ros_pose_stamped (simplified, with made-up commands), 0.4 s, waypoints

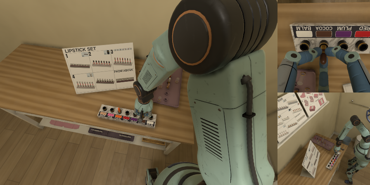R 348 166 81, 0 0 -100, 70 71 0, 9, tips 0 -13 146, 10 5 146, -11 6 146. Base. Head -3 56. Camera 41 207 746, 56 -3 -83, -5 -100 0
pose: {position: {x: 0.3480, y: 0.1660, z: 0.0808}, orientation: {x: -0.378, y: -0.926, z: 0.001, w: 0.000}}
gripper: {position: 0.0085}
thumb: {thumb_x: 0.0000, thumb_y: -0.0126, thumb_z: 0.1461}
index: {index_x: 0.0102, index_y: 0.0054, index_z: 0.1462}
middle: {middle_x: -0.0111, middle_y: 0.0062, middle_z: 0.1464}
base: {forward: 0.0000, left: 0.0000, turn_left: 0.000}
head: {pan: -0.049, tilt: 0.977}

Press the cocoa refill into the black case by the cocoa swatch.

pose: {position: {x: 0.3480, y: 0.1660, z: 0.0744}, orientation: {x: -0.377, y: -0.926, z: -0.001, w: 0.000}}
gripper: {position: 0.0000}
thumb: {thumb_x: 0.0000, thumb_y: 0.0022, thumb_z: 0.1380}
index: {index_x: -0.0088, index_y: -0.0047, index_z: 0.1336}
middle: {middle_x: 0.0081, middle_y: -0.0050, middle_z: 0.1335}
base: {forward: 0.0000, left: -0.0001, turn_left: 0.000}
head: {pan: -0.059, tilt: 0.983}
